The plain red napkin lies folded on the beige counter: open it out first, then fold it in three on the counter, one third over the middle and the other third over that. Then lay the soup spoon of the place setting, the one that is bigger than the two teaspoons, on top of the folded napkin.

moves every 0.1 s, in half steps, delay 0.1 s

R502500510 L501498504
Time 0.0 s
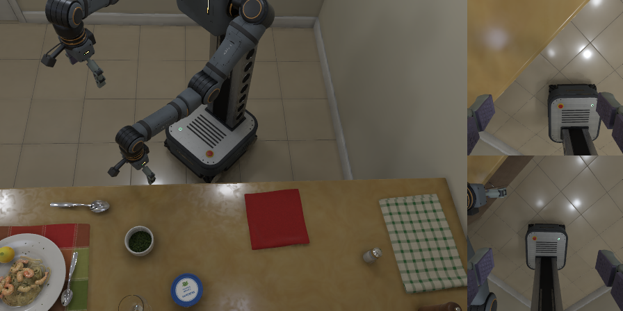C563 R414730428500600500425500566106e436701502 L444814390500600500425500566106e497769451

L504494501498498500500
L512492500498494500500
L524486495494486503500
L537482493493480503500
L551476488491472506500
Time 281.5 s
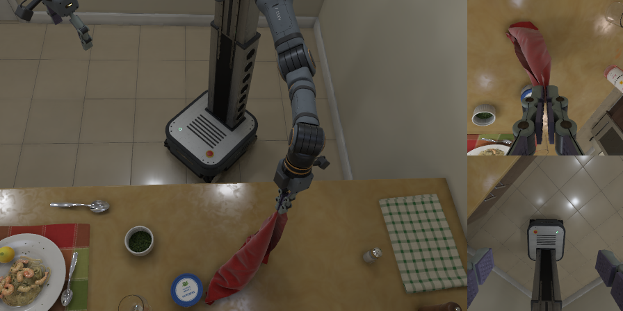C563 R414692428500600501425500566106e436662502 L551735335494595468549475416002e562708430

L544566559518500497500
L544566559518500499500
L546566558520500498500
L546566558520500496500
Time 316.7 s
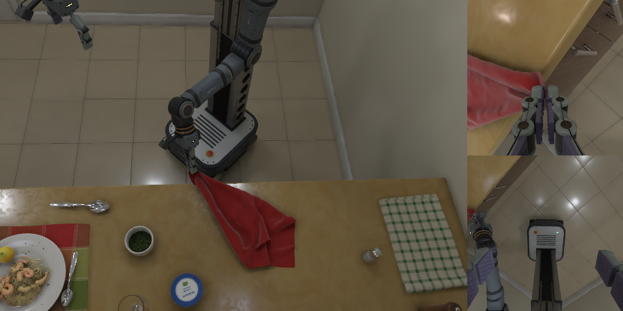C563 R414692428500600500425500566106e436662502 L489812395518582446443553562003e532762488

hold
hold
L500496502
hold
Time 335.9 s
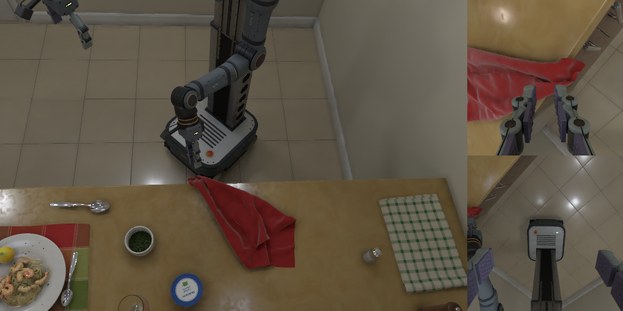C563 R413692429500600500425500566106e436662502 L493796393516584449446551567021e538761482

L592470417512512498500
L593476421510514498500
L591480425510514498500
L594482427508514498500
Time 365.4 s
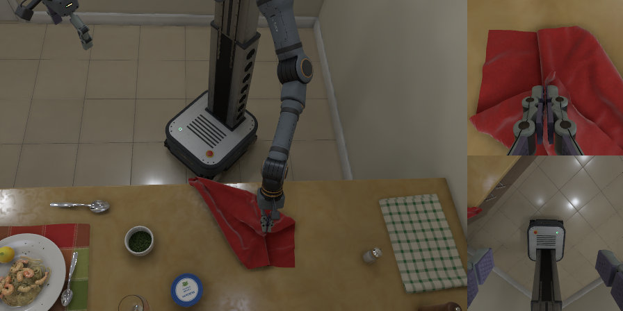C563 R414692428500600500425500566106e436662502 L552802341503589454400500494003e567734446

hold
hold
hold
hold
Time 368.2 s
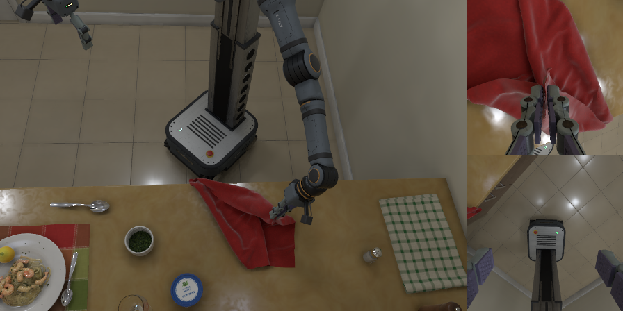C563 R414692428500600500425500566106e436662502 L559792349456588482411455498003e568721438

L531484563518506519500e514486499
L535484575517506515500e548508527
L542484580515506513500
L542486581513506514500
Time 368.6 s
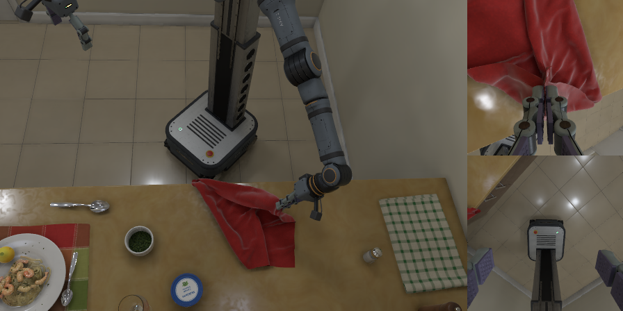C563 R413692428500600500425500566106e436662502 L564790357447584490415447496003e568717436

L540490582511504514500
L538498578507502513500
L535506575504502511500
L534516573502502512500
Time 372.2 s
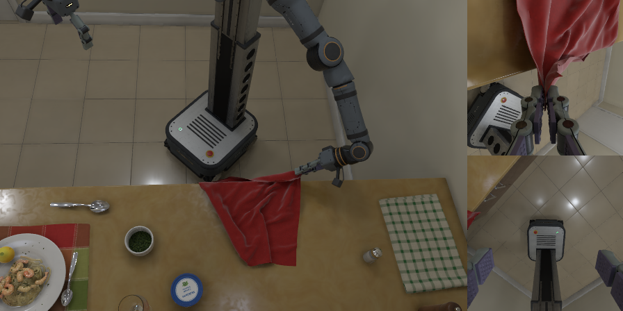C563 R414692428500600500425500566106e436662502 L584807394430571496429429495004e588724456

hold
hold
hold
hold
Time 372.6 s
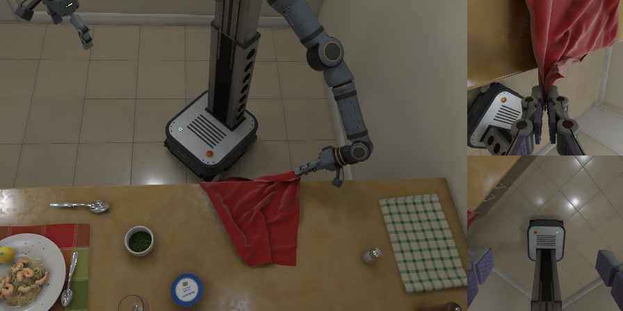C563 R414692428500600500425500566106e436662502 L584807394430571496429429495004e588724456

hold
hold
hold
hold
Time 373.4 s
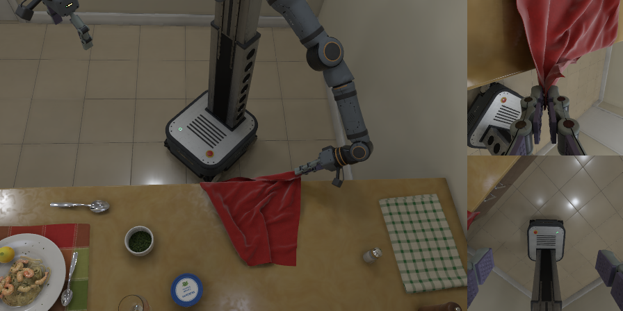C563 R414692428500600500425500566106e436662502 L584807394430571496429429495004e588724456

hold
hold
hold
hold
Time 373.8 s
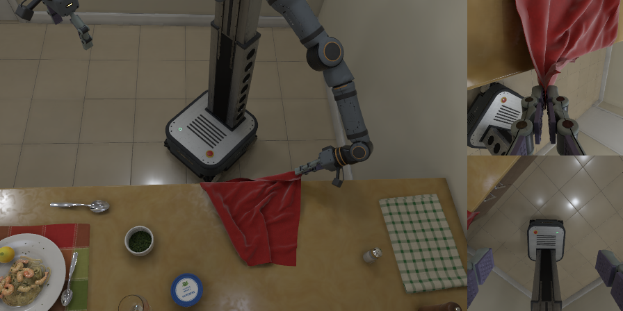C563 R414692428500600500425500566106e436662502 L584807394429571496429429495004e588724456

hold
hold
hold
hold
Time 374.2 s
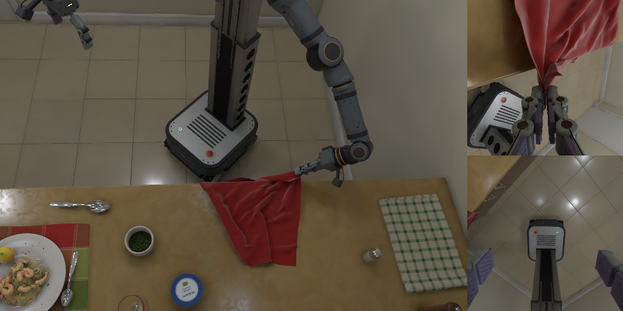C563 R414692428500600500425500566106e436662502 L584807394430571496429429495002e588724456

hold
hold
hold
hold
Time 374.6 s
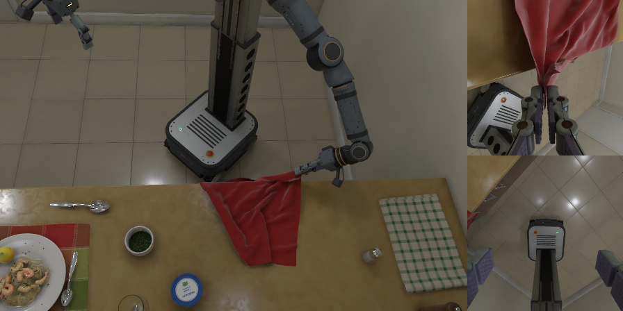C563 R414692428500600500425500566106e436662502 L584807394430571496429429495003e588724456

hold
hold
hold
hold
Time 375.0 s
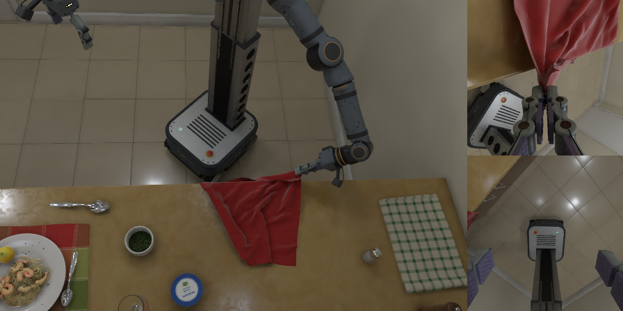C563 R414692428500600500425500566106e436662502 L584807394430571496429429495003e588724456

hold
hold
hold
hold
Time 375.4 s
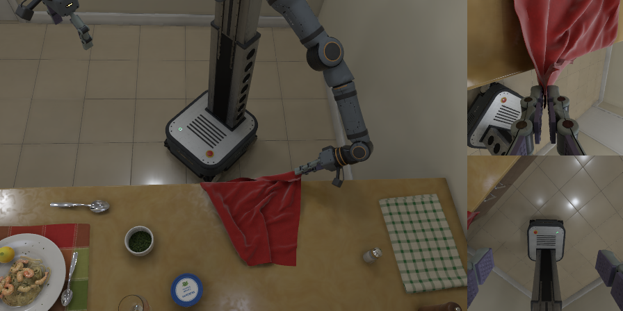C563 R414692428500600500425500566106e436662502 L584807394430571496429429495003e588724456

hold
hold
hold
hold
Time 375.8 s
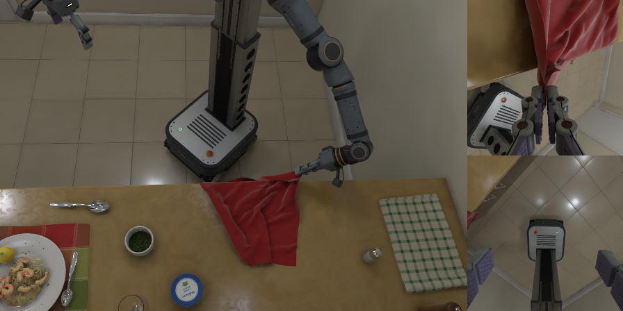C563 R414692428500600500425500566106e436662502 L584807394430571496429429495002e588724456

hold
hold
hold
hold
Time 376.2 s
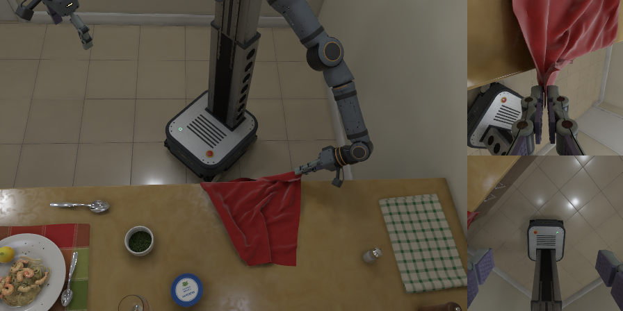C563 R414692428500600500425500566106e436662502 L584807394430571496429429495003e588724456

hold
hold
hold
hold
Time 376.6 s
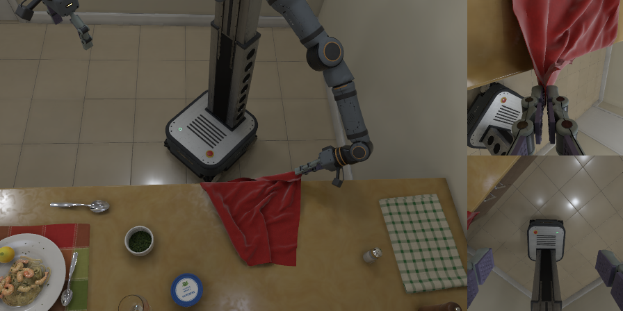C563 R414692428500600500425500566106e436662502 L584807394430571496429429495002e588724456

hold
hold
hold
hold
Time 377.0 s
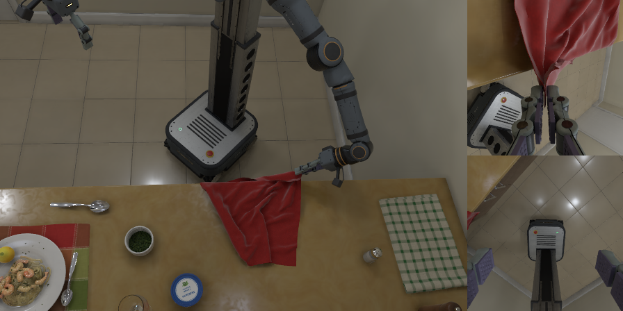C563 R414692428500600500425500566106e436662502 L584807394430571496429429495003e588724456

hold
hold
hold
hold
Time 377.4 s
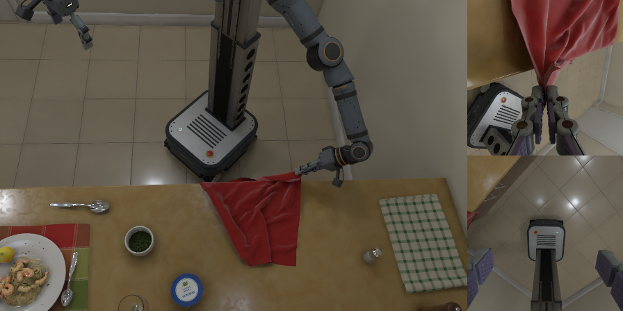C563 R414692428500600500425500566106e436662502 L584807394430571496429429495003e588724456

hold
hold
hold
hold
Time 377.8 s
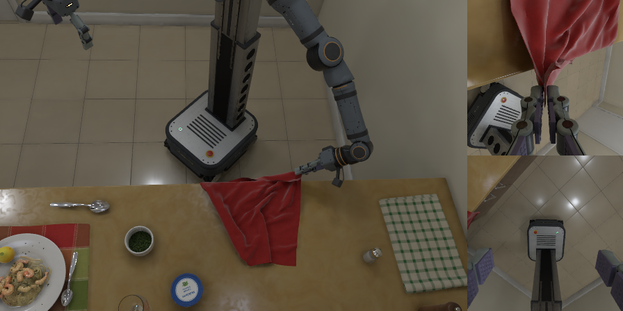C563 R414692428500600500425500566106e436662502 L584807394430571496429429495003e588724456

hold
hold
hold
hold
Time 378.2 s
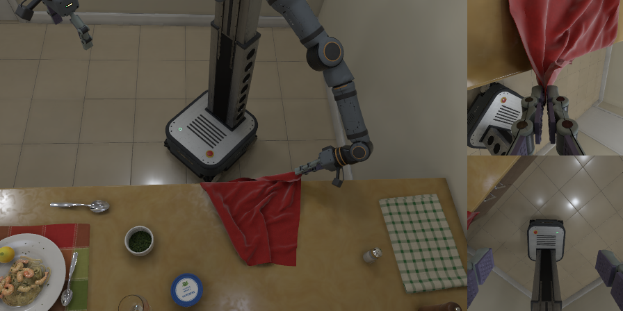C563 R414692428500600500425500566106e436662502 L584807394430571496429429495002e588724456

hold
hold
hold
hold
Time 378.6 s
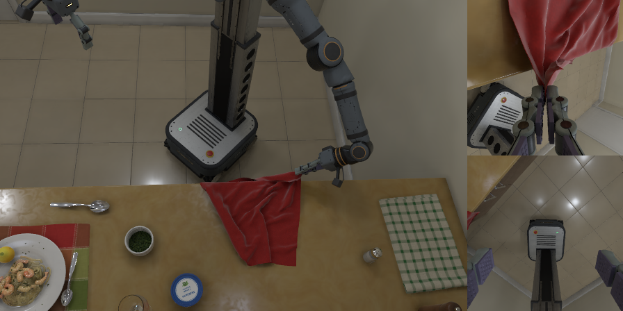C563 R414692428500600500425500566106e436662502 L584807394430571496429429495003e588724456

hold
hold
hold
hold
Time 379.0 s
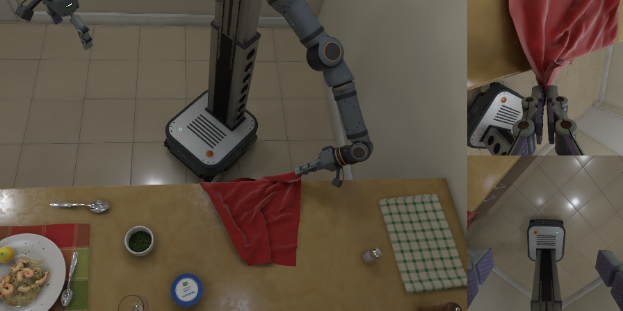C563 R414692428500600500425500566106e436662502 L584807394430571496429429495002e588724456

hold
hold
hold
hold
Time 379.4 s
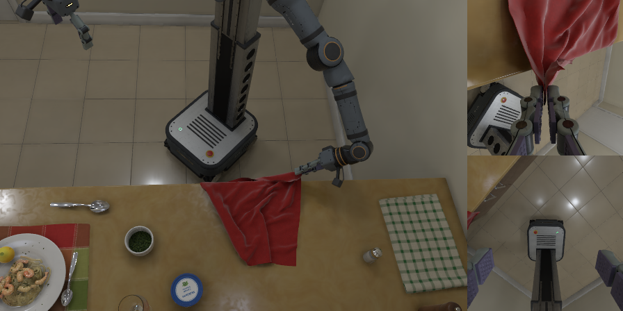C563 R414692428500600500425500566106e436662502 L584807394430571496429429495003e588724456

hold
hold
hold
hold
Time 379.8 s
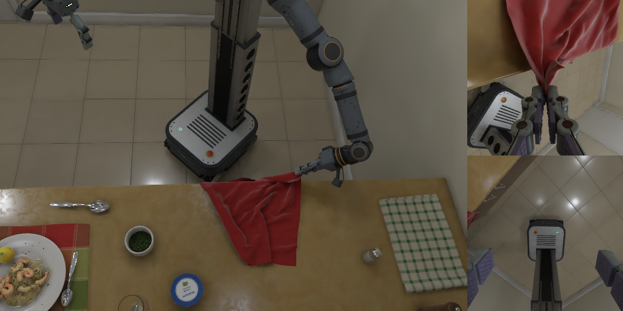C563 R414692428500600500425500566106e436662502 L584807394430571496429429495004e588724456

hold
hold
hold
hold
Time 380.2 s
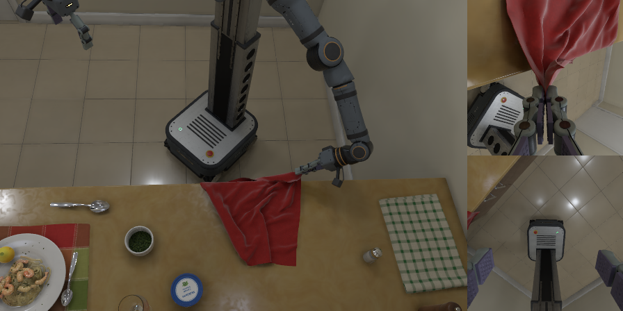C563 R414692428500600500425500566106e436662502 L584807394430571496429429495003e588724456

hold
hold
hold
hold
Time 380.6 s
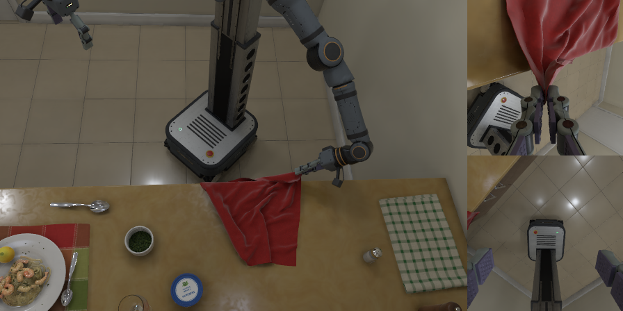C563 R414692428500600500425500566106e436662502 L584807394430571496429429495004e588724456

hold
hold
hold
L497502515
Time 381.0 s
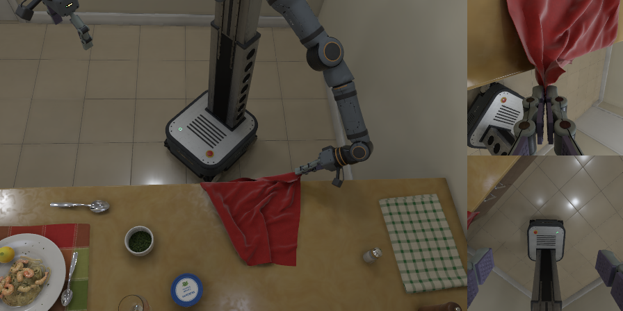C563 R414692428500600500425500566106e436662502 L584807394430571496429429495003e588724456

L497508525
L496514533
L499516537
L497510529
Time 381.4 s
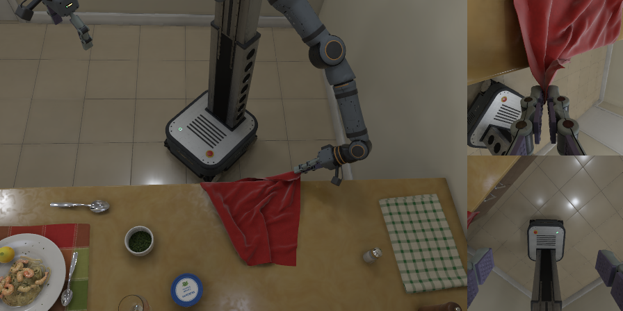C563 R414692428500600500425500566106e436662502 L584809396430571496429429495004e590724458

hold
hold
hold
hold
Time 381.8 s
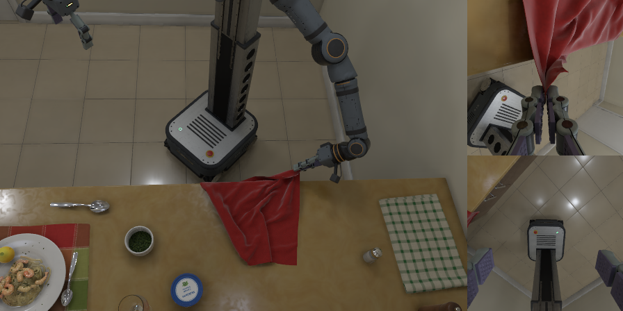C563 R414692428500600500425500566106e436662502 L584810399430571496429429495002e592723460

hold
hold
L499496506500500500534
hold
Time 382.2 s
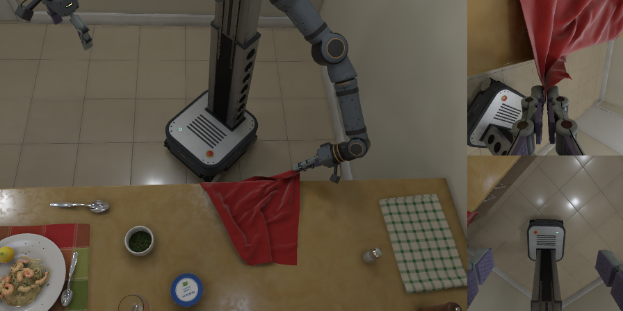C563 R414692428500600500425500566106e436662502 L584810399430571496429429495003e592723460

hold
hold
hold
hold
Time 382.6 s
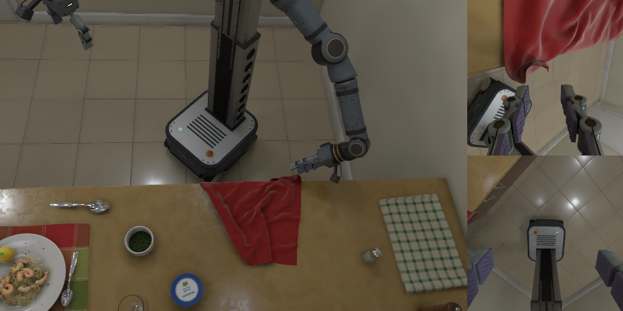C563 R414692428500600500425500566106e436662502 L584810399430571496429429495035e592723460

L499496504
hold
hold
hold
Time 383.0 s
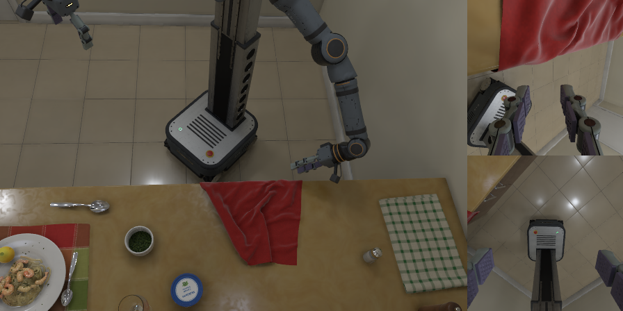C563 R414692428500600500425500566106e436662502 L584810399430571496429429495035e592723460

L499494504
L503488506498500502500
L507478505
L513468504500502502500
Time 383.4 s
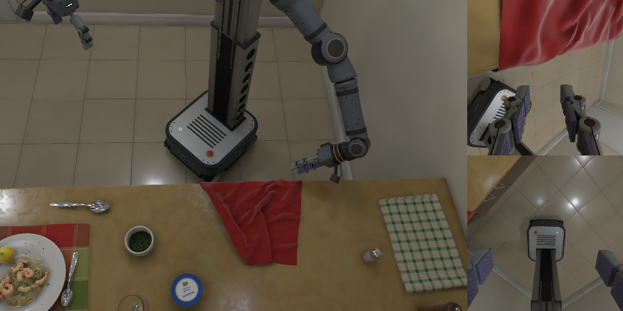C563 R414692428500600500425500566106e436662502 L584810399429570496430429495035e592723460

L514458499
L515450495
L512448489502500500500
L505446483501500496500
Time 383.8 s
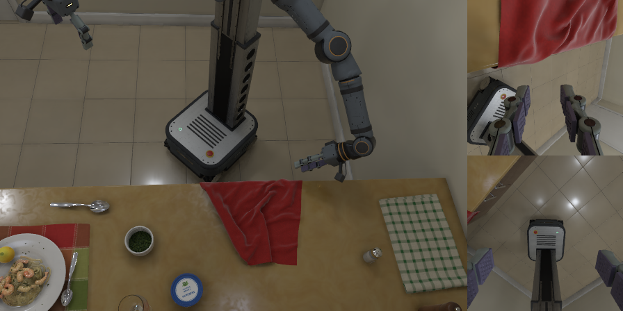C563 R414692428500600500425500566106e436662502 L587805398429570496430429495035e593720459

L495448474501500494500
L485452464500500492500
L476456458500500492500
L471464455
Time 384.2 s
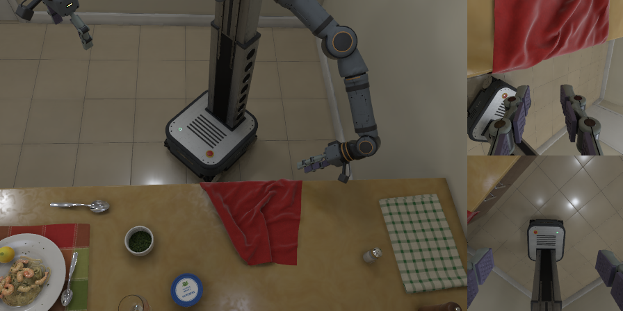C563 R414692428500600500425500566106e436662502 L587798393431572497428431495035e595713457

L469470455501500494500
L472478463
L476482470499500496500
hold
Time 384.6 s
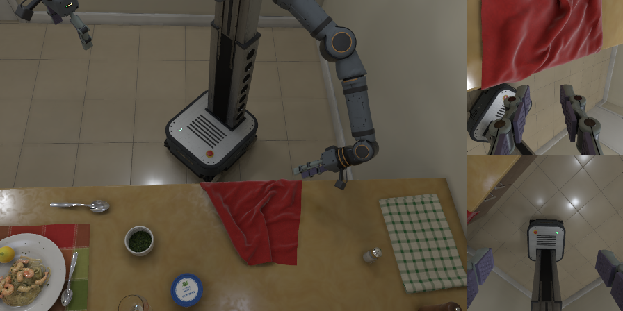C563 R414692428500600500425500566106e436662502 L582794386433575498426433494035e594711454

hold
hold
hold
L489496498499498496525
L479496488498496490500
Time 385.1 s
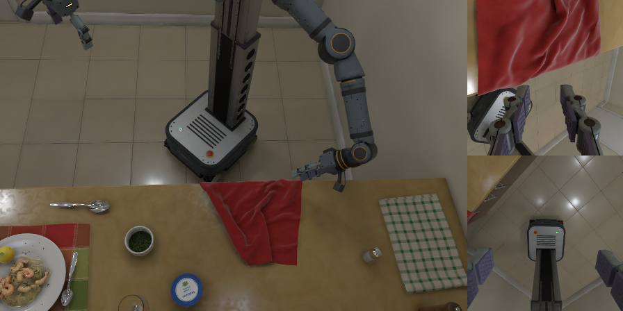C563 R414692428500600500425500566106e436662502 L581793384434575497425434495035e593712453

L464496474499494484500
L452496460497490476500
L440496451498488470500
L430498442497486466500
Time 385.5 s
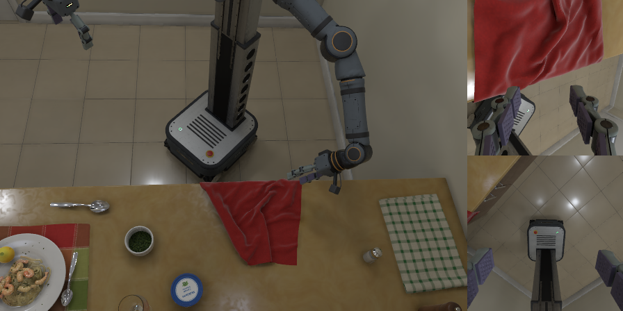C563 R414692428500600500425500566106e436662502 L577793380439579496421439493061e593709452

L425498437497484462500
L424496433497482462500
L426494431492480461500
L428494432489478463500
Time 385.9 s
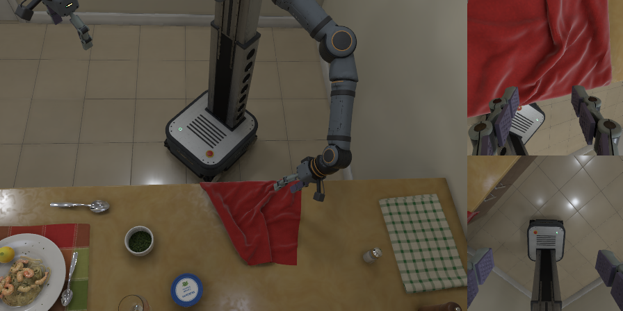C563 R414692428500600500425500566106e436662502 L567794371455589492412455487060e592709450

L430496432485476464500
L432498434481476465500
L433498436481476465500
L433498436481476465500
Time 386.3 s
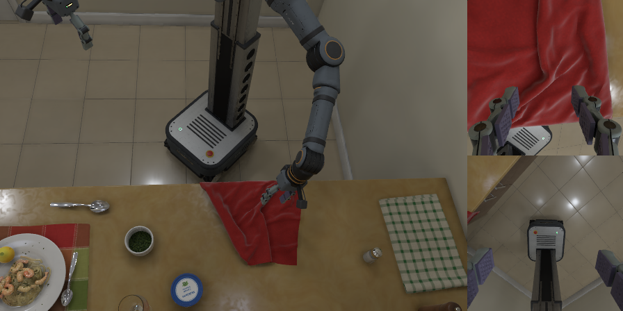C563 R414692428500600500425500566106e436662502 L556794360474595483407471479060e585719448

L431500436481474467500
L429502436480472469500
L425506437479472474500
L421510440477470478500
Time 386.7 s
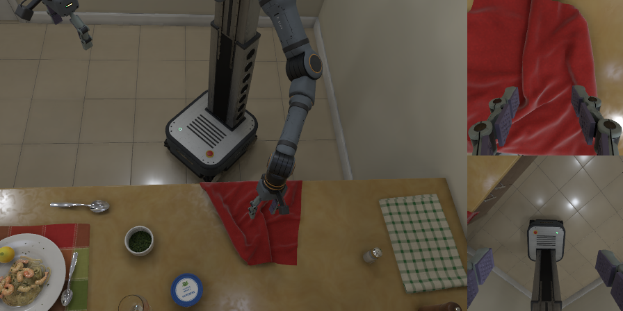C563 R414692428500600500425500566106e436662502 L546794350493596472406484469060e570730445

L422512446478472482500
L428514453481476485500
L440512465484480489500
L455510476488486490500
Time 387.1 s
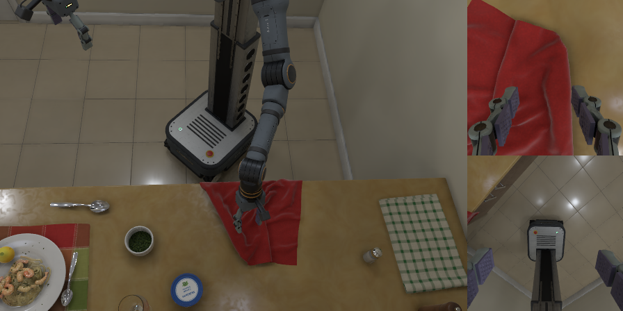C563 R413692428500600500425500566106e436662502 L535796340508592462411489456060e552734441

L471506489
L485504499495496497500
hold
hold
